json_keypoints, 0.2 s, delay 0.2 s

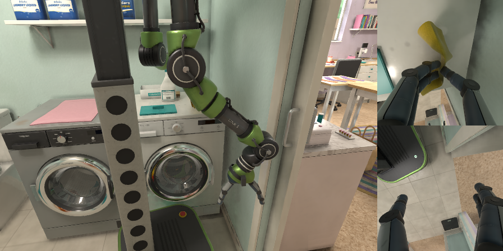R 253 -287 731, 7 -3 -100, 94 -34 8, 126, tips 0 -75 146, 12 74 147, -12 74 147. L 362 443 959, 24 -3 -97, 93 -27 24, 0, tips 0 7 146, 12 -7 148, -12 -6 147. Base. Camera -101 -761 1282, 29 87 -41, 95 -33 -2
{"right": {"points": [244.9, -283.7, 850.3, 185.0, -262.3, 725.1, 321.9, -312.1, 736.3], "thumb": [0.0, -74.9, 145.6], "index": [11.5, 73.7, 146.7], "middle": [-11.5, 73.7, 146.7]}, "left": {"points": [333.5, 447.2, 1075.6, 371.5, 440.4, 961.6, 352.8, 445.8, 956.8], "thumb": [0.0, 7.4, 146.0], "index": [11.5, -7.1, 147.6], "middle": [-11.5, -6.3, 146.8]}, "base": [0.0, 0.0, 0.000]}

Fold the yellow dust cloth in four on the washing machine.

{"right": {"points": [245.0, -283.8, 850.3, 185.0, -262.3, 725.1, 321.9, -312.1, 736.2], "index": [11.5, 73.6, 146.8], "middle": [-11.5, 73.6, 146.8]}, "left": {"points": [373.1, 436.8, 1096.9, 401.7, 433.1, 980.0, 382.7, 438.5, 976.9], "thumb": [0.0, -2.4, 141.8], "index": [11.5, 1.6, 143.9], "middle": [-11.5, 0.7, 143.7]}, "base": [0.2, -0.1, 0.000]}
